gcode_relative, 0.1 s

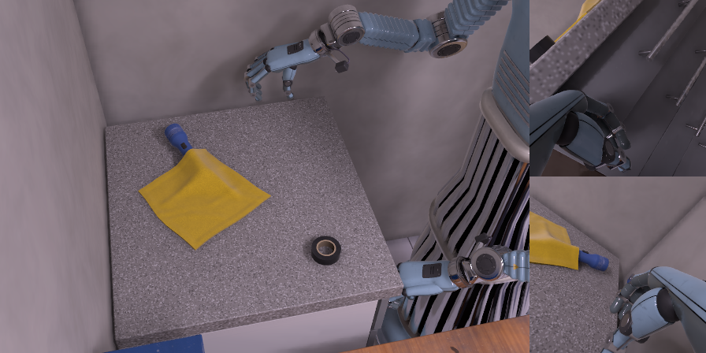R 519 -300 962, 0 0 -100, 98 -20 0, 60, tips 16 51 128, 25 127 127, 6 127 127, -11 128 122, -28 131 106. L 319 173 730, -8 3 -100, -90 42 9, 10, tips 16 -76 127, 25 -102 127, 7 -102 127, -12 -103 123, -29 -107 106. Camera 773 812 1935, -13 -65 -75, -98 20 0

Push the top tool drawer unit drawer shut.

T1 G91 G1 X0.0 Y0.3 Z0.0 A0.0 B0.0 C0.0 S59.6
T2 G91 G1 X3.2 Y0.4 Z-0.1 A0.0 B0.0 C0.0 S9.7
T2 M100 (little) 1.3 1.4 0.0
